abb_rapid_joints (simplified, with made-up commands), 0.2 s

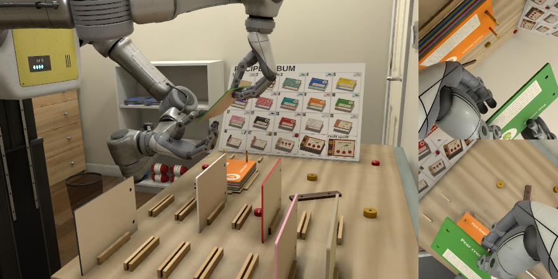R joints 85 21 -61 70 92 -99 60, 640 49 1080, -71 0 -70, 70 12 -71, 0, tips 17 42 134, 25 57 135, 7 55 135, -11 52 131. L joints 43 20 -91 95 -54 -99 -81, 572 12 1011, 71 0 71, -70 -13 70, 27, tips 15 -29 134, 25 -72 136, 6 -72 136, -11 -73 132. Torso joints 772. Base. Camera 912 -822 1198, -36 90 -25, 93 36 -4
T_ROB_R: MoveAbsJ [85.2,20.6,-61.0,69.6,91.9,-99.3,60.3], v10, fine, tool0;
T_ROB_R: g_MoveTo 0.0;
T_ROB_R: Set_thumb [17.1,41.7,133.8];
T_ROB_R: Set_index [24.8,57.3,135.1];
T_ROB_R: Set_middle [7.2,54.7,134.9];
T_ROB_R: Set_ring [-11.3,52.0,131.1];
T_ROB_L: MoveAbsJ [43.0,20.1,-90.6,95.3,-53.8,-99.0,-80.5], v10, fine, tool0;
T_ROB_L: g_MoveTo 27.1;
T_ROB_L: Set_thumb [15.0,-29.0,134.3];
T_ROB_L: Set_index [24.9,-72.1,135.7];
T_ROB_L: Set_middle [6.3,-72.5,135.7];
T_ROB_L: Set_ring [-11.2,-72.6,131.5];
Set_torso [772.3];
Set_base [0.0,0.0,0.0];

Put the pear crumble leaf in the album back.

T_ROB_R: MoveAbsJ [85.1,20.8,-60.9,69.9,91.9,-99.3,60.4], v10, fine, tool0;
T_ROB_R: Set_thumb [17.1,56.7,128.7];
T_ROB_R: Set_index [23.5,50.1,131.9];
T_ROB_R: Set_middle [5.8,50.0,132.7];
T_ROB_R: Set_ring [-11.2,50.4,130.0];
T_ROB_L: g_MoveTo 26.8;
T_ROB_L: Set_thumb [15.3,-28.8,134.4];
T_ROB_L: Set_index [24.9,-71.5,135.7];
Set_base [0.0,0.1,0.0];
